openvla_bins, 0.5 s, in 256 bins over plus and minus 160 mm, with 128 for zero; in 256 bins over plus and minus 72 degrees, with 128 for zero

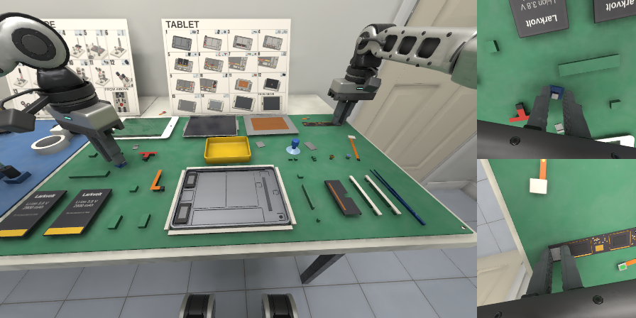R 326 -126 517, 0 75 66, -100 2 -2, 13. L -281 -5 357, 0 75 66, -93 -24 27, 19. Base. Head 0 41. Camera 261, 0 -75 -66

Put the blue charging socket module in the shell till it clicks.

128 128 128 128 128 128 24 128 136 137 128 128 128 43 128 128 128 128 128
